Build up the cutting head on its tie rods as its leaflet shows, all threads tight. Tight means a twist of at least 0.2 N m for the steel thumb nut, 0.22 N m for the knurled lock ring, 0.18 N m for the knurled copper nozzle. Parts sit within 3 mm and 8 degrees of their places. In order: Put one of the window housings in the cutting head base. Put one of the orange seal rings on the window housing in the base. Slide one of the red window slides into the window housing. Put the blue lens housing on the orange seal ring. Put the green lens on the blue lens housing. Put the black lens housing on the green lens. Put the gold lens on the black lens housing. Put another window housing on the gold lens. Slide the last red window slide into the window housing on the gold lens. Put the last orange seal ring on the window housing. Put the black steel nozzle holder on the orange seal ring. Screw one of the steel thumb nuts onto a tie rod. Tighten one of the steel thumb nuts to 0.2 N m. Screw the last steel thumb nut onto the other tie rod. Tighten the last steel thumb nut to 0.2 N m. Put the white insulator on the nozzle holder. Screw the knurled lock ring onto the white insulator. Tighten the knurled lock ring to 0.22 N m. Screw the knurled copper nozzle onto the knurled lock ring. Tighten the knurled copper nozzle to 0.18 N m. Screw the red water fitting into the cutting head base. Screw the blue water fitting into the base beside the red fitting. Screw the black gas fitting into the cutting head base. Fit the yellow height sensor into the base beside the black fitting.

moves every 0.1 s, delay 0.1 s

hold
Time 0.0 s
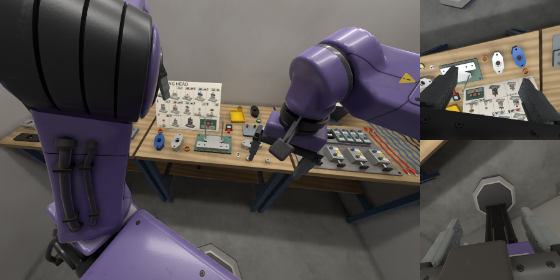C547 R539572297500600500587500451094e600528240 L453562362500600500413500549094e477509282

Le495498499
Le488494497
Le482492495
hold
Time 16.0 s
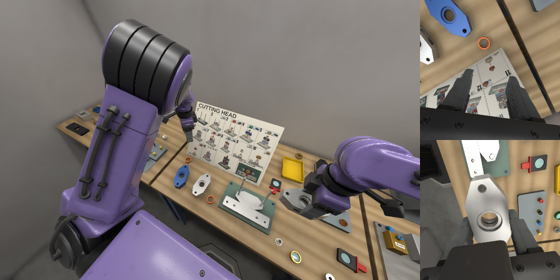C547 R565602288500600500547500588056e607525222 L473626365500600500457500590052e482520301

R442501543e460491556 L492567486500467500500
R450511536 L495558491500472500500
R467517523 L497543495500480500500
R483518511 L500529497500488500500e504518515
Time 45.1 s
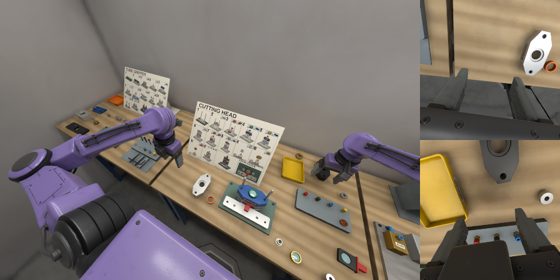C547 R627643325500600500590500457076e608553251 L462622333500600500584500446066e387583300

B510500500
B525500500
B539500504
L504502505499500501500 B543501510
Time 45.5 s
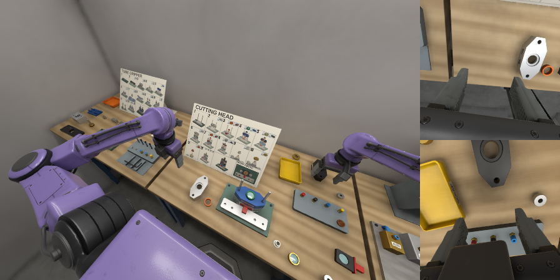C547 R627642326501600501590500457076e609553253 L463622334500600501584500446066e387583302

B537501510
B521501509
hold
R496494493
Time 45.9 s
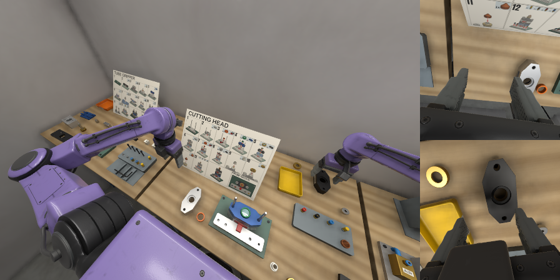C548 R626644324500600499590500457076e606552248 L462622332499600499584500446066e385582298

hold
L500499499
hold
hold
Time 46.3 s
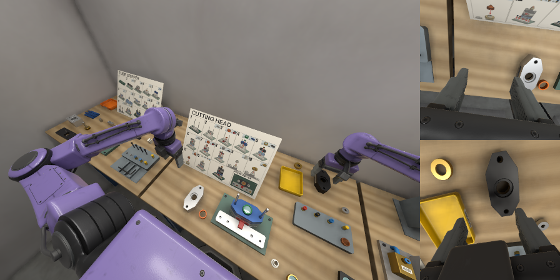C547 R627643325500600500590500457076e607553251 L462622333500600500584500446066e386583300

hold
hold
hold
hold
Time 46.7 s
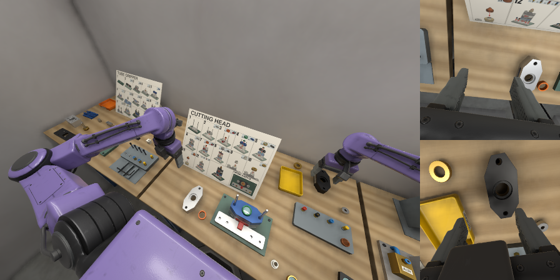C547 R627642325501600500590500457076e608553252 L462622333500600500584500446066e387583301

hold
hold
R503503500 B500500500
R508508501
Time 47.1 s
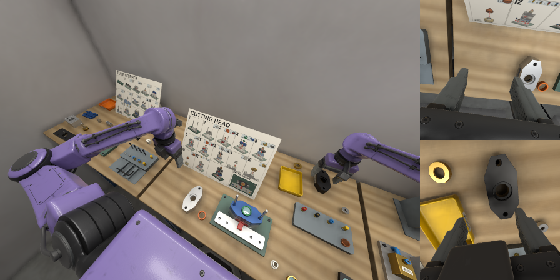C547 R627643325500600500590500457076e608553251 L462622333500600500584500446066e387583300

R517517504
R523523506
R523523506
R518517504
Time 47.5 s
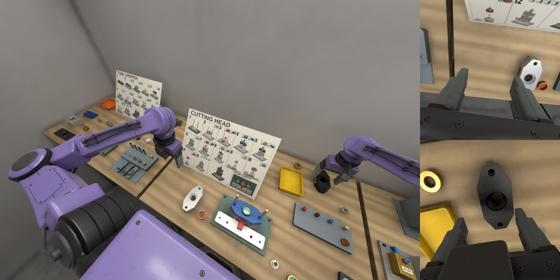C547 R633649326500600499590500457076e607561254 L462622333500600500584500446066e386583300

R510509502501501500500
hold
hold
R500501500500500500500
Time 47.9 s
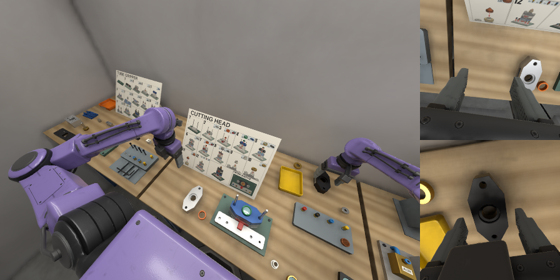C547 R636652327500600500590500456076e607564255 L462622333500600500584500446066e387583301

hold
hold
R500506501
R500512501
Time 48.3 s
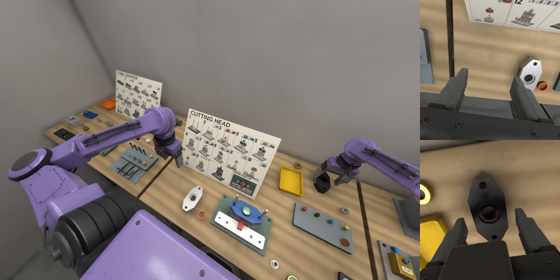C547 R636652327500600500590500456076e607565255 L462622333500600500584500446066e387583301

R500517501
R500517501
R500513500
hold
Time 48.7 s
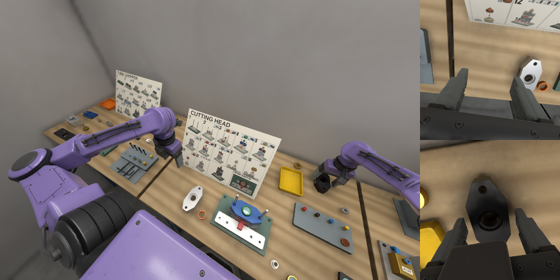C547 R636658327500600500590500456076e606569256 L462622333500600500584500446066e387583300

hold
R500500500500500500468
hold
hold
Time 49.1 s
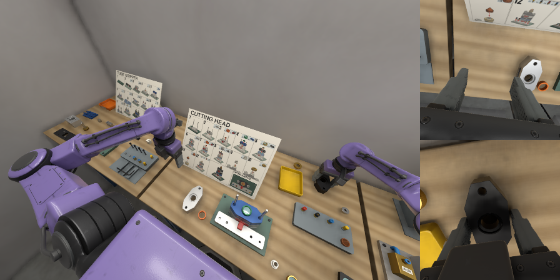C547 R636658328500600500590500456056e606569257 L462622333500600500584500446066e387583301

R500500500
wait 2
R500494500500498500500
R498486499500495500500
R490473496500486500500
R478463491500478500500
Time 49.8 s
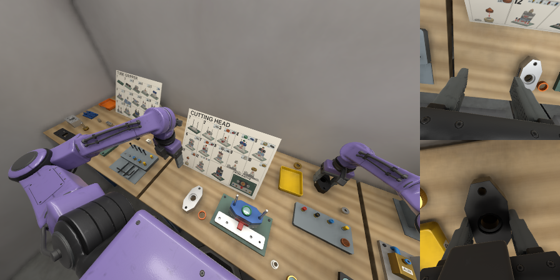C547 R636656327500600500591500459056e607566255 L462622333500600500584500446066e386583300

R461455485500473500500e510450475
R448454480500473500500
R439457477500476500500
R436461475499478500500
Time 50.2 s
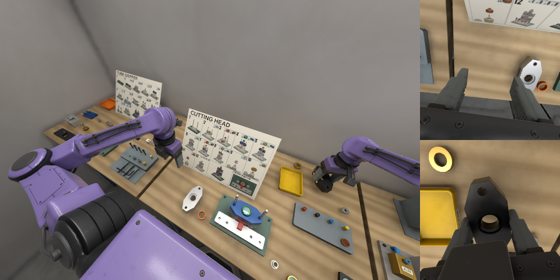C547 R623643323500600501599500487056e609549247 L462622333500600500584500446066e386583301

R434465474499478501500
R433467473499476501500
R433467473500475501500e494470479
R433467473500474500500e493474481
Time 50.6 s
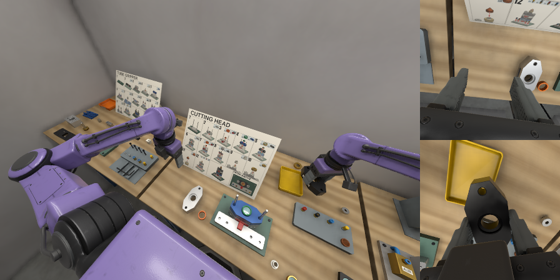C547 R601631314500600500599500514056e607535239 L462622333500600500584500446066e387583300

R432467473500473500500
R432468473499473500500
R432468474499473501500
R433468474499474501500
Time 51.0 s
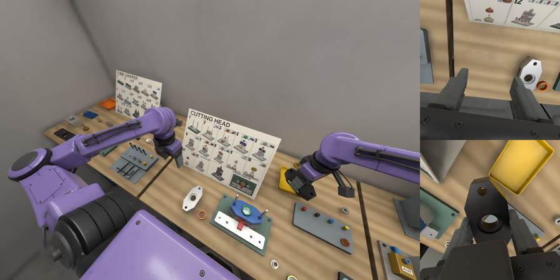C547 R579621305500600500590499543056e603527234 L462622333500600500584500446066e386583301

R433468474500473500500e486483494
R433468473500473500500
R433468473500473500500
R434470474499474501500
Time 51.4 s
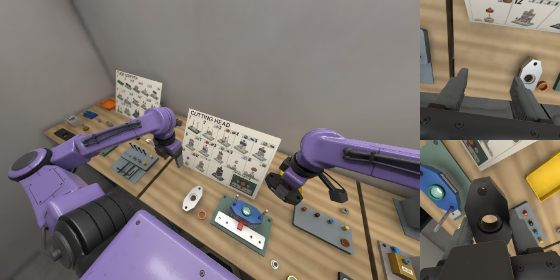C547 R557610297501600500573499569056e598521232 L462622333500600500584500446066e387583301

R440482477499476501500
R449496481499480501500
R467509487500487500500e490502514
R483514493e496505512
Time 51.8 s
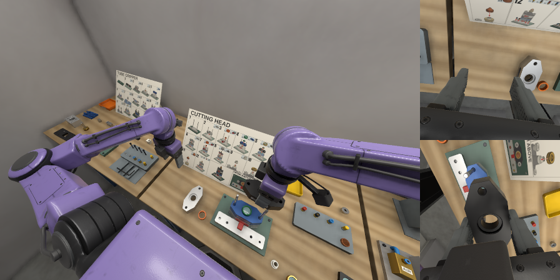C547 R538605289500600500552500586056e592518235 L462622333500600500584500446066e387583301

R495511498e500505507
Re500502503
R500501500500500501500
hold
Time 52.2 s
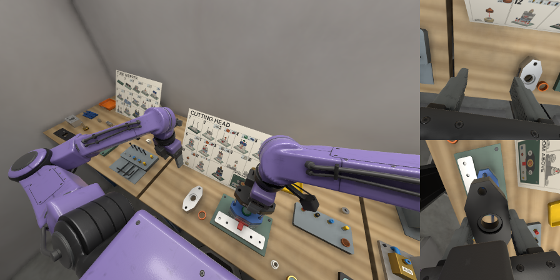C547 R535609288500600500549500587056e592520237 L462622333500600500584500446066e386583300

hold
R500502499
R500505499500499500500
R500508499
